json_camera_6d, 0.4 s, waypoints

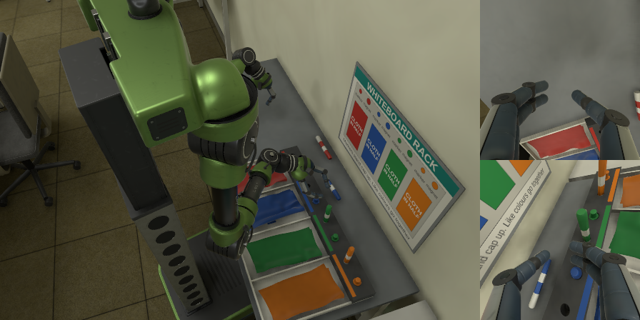R 299 108 1296, 70 68 22, -67 73 -14, 30, tips 0 -24 145, 12 22 146, -12 23 146. L 97 -259 1586, 6 62 78, 97 14 -18, 35, tips 0 27 146, 12 -26 147, -12 -25 146. Base. Camera 1227, -6 -62 -78
{"right": {"position": [0.299, 0.108, 1.296], "rotation": [0.255, 0.048, -0.966, -0.670, 0.729, -0.141], "gripper": 0.030, "thumb": [0.000, -0.024, 0.145], "index": [0.012, 0.022, 0.146], "middle": [-0.012, 0.023, 0.146]}, "left": {"position": [0.097, -0.259, 1.586], "rotation": [0.225, -0.771, 0.596, 0.973, 0.142, -0.182], "gripper": 0.035, "thumb": [0.000, 0.027, 0.146], "index": [0.012, -0.026, 0.147], "middle": [-0.012, -0.025, 0.146]}, "base": [0.000, 0.000, 0.000]}

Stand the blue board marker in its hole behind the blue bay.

{"right": {"position": [0.347, 0.090, 1.340], "rotation": [0.310, 0.457, -0.834, -0.874, 0.482, -0.060], "gripper": 0.030, "thumb": [0.000, -0.024, 0.145], "index": [0.012, 0.022, 0.146], "middle": [-0.012, 0.023, 0.146]}, "left": {"position": [0.097, -0.259, 1.586], "rotation": [0.226, -0.770, 0.597, 0.973, 0.143, -0.184], "gripper": 0.035, "thumb": [0.000, 0.027, 0.146], "index": [0.012, -0.026, 0.147], "middle": [-0.012, -0.026, 0.146]}, "base": [0.000, 0.000, 0.000]}
